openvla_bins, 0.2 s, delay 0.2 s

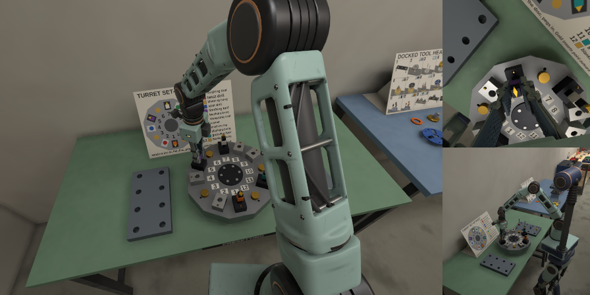R -86 30 771, 0 66 75, 32 -72 62, 19. Base. Camera 724, 0 -65 -76

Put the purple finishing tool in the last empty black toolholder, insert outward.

128 128 128 128 128 128 16 128 128 128
